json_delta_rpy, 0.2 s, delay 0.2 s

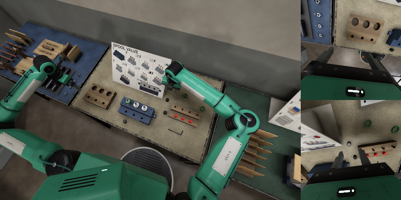R 619 -60 149, 0 0 -100, -10 -100 0, 50. L 435 519 231, 0 0 -100, -10 -100 0, 110. Base. Camera 209 -113 942, 36 18 -92, 31 -95 -7

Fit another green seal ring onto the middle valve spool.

{"right": {"position": {"x": 18.8, "y": -32.3, "z": -26.9}}}
